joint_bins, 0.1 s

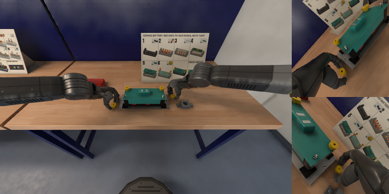R joints 124 43 -120 105 75 -46 52, 568 -156 19, 0 0 -100, 94 33 0, 37, tips 15 21 124, 24 73 125, 6 73 125, -10 40 66, -21 39 60. L joints 128 52 -121 121 68 -51 59, 501 175 19, 0 0 -100, -95 32 0, 37, tips 15 -21 124, 24 -73 125, 6 -73 125, -10 -40 66, -21 -39 60. Torso joints 180. Base. Head 0 36. Camera 165 0 413, 70 0 -71, 0 -100 0

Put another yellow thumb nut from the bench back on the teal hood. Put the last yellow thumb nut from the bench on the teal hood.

128 128 128 128 128 128 128 86 128 132 128 128 124 128 128 124 128 128 128 128 128 128 128 128 127 128 127 128 128 128 84 128 124 128 128 132 128 128 133 129 128 128 128 128 128 128 128 128 128 128 128 128
